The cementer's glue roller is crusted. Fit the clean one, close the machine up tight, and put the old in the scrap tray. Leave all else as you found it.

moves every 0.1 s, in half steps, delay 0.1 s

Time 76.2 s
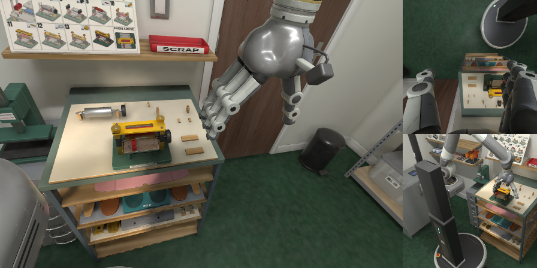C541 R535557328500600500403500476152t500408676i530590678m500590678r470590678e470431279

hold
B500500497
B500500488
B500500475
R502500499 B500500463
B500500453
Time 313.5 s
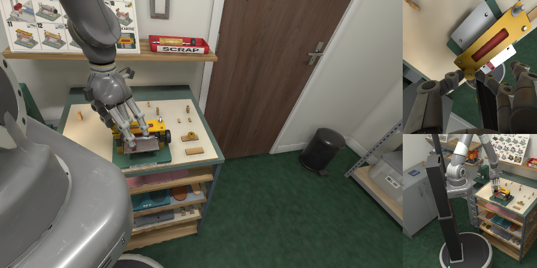C541 R448606367500600500577500436023t500476675i530595676m500522678r470595676e435447329

R500498500500606500500
R500500500502604499500
R500498500500604500500
R500498500500604500500
R500500500499600498500
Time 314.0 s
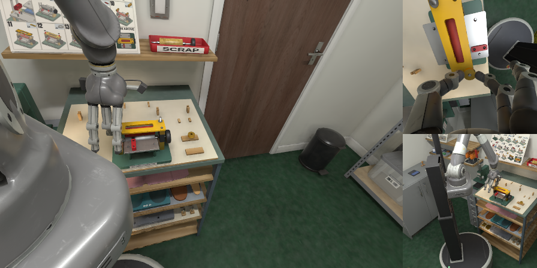C541 R448606367499600500485500401023t500476675i530595676m500522678r470595676e421451326

R500498500499564498500
R500498500500522500500
hold
hold
hold
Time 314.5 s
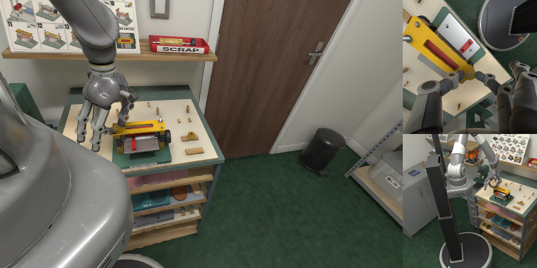C541 R448606367500600500449500414023t500476675i530595676m500521678r470595676e416453325

R502498499500500500500t500510496m500483493
Rt500504499m500493498
Rt500499500m500501500
R500498500500492500500t500498500m500502500
R500500500500454500500t500497500m500503500
R500500500500414500500t500496500m500504500
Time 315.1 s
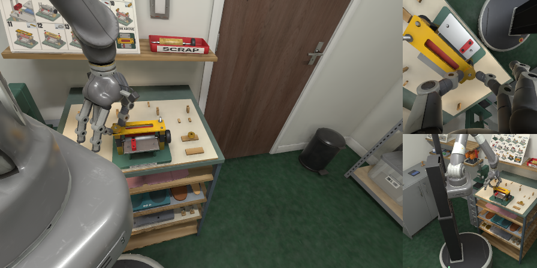C541 R448606367500600500455500411027t500474675i530595676m500524678r470595676e418452326

R502500499500398500500t500495500i500513493m500506500r500514493
R502500499500396500500i500520489r500517491
R500500500500394500500i500520488r500516490
R498498501500394500500i500516489r500516489
R500500500500394500500i500511492r500513490
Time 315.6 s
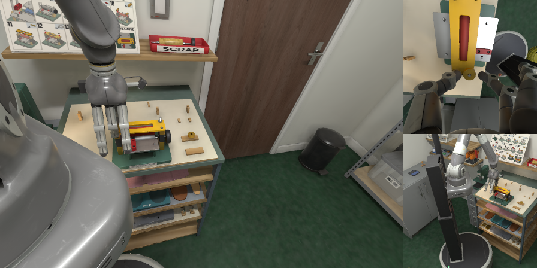C541 R448606367500600500550500414038t500469676i530615665m500530678r470612667e431448328

R500500500500396500500i500507494r500509493
R500500500498396501500r500503497
R502498499498396501500i500502498r500504496
R502498499500396500500
R500500500500396500500r500505496
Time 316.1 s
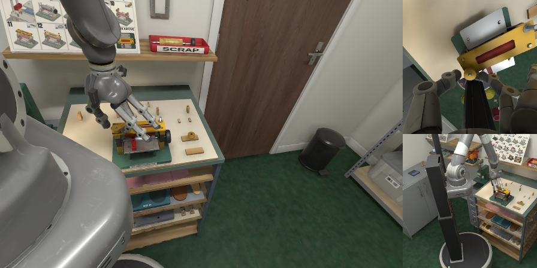C541 R448606367500600500600500498038t500468676i530624657m500530678r470621660e442446329

R500500500500396500500r500503497
R500500500498396501500r500503497
R502500499498396501500r500501499
R500500500500396500500
R500500500500396500500
